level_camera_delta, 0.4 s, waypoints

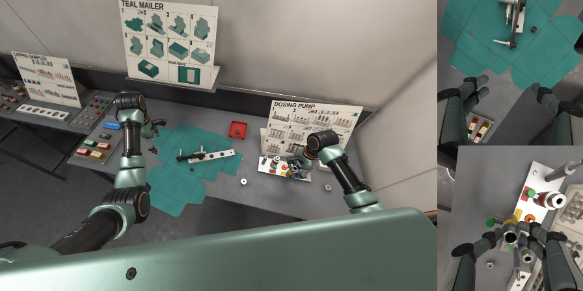R 348 692 313, -2 100 0, -16 0 99, 22, tips 0 -20 145, 12 20 147, -12 17 147. L -285 604 405, 0 100 1, 23 1 -97, 72, tips 0 45 146, 12 -44 147, -12 -44 147. Base. Head -7 57. Camera 807, 0 84 54, 100 0 0

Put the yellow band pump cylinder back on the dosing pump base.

R503506555500500500485t500517493i500486495m500486495 L499500500500500500501t500500500i500500500m500500500 B500500500
